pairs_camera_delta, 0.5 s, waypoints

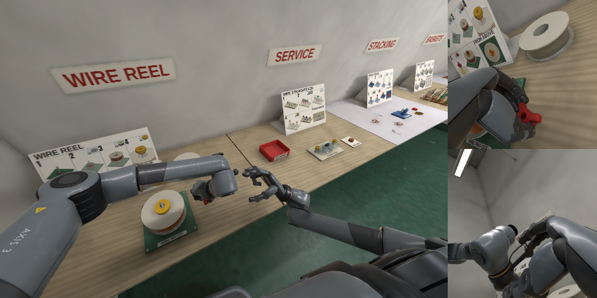R 93 134 532, -96 19 -22, -20 -98 4, 72, tips 17 2 124, 28 91 125, 6 91 124, -13 40 66. L -81 209 642, 0 74 67, 88 32 -35, 30, tips 16 -22 123, 26 -71 125, 6 -65 123, -13 -41 57. Base. Camera 656, 0 -74 -67

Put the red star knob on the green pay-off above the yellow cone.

R: position x=+0 y=+0 z=+0 grip=+1 thumb thumb_x=+0 thumb_y=-1 thumb_z=+0 index index_x=+0 index_y=+0 index_z=+0 middle middle_x=+0 middle_y=+0 middle_z=+0 ring ring_x=+0 ring_y=+0 ring_z=+0 | L: position x=-43 y=-56 z=-78 rotation rx=-0.5 ry=-9.5 rz=-8.0 grip=-15 thumb thumb_x=+3 thumb_y=-15 thumb_z=-3 index index_x=-1 index_y=+13 index_z=-3 middle middle_x=+0 middle_y=+3 middle_z=-1 ring ring_x=+0 ring_y=-1 ring_z=-1 | base forward=+0 left=+0 turn_left=+0.0
